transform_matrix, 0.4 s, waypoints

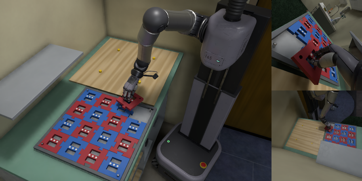R 364 -261 885, 10 -3 -99, 99 4 10, 11, tips 14 33 105, 19 57 107, 3 56 107, -8 34 54. Base. Camera 926 250 1655, -55 -47 -69, -65 76 0
matrix: -0.039 0.994 0.101 0.364 0.999 0.043 -0.032 -0.261 -0.036 0.100 -0.994 0.885; gripper: 0.011; thumb: 0.014 0.033 0.105; index: 0.019 0.057 0.107; middle: 0.003 0.056 0.107; ring: -0.008 0.034 0.054
base: 0.000 0.000 0.000

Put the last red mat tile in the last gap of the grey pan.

matrix: -0.287 0.950 0.125 0.374 0.958 0.287 0.014 -0.207 -0.023 0.124 -0.992 0.885; gripper: 0.000; thumb: 0.014 0.045 0.100; index: 0.018 0.050 0.106; middle: 0.003 0.049 0.105; ring: -0.008 0.034 0.053
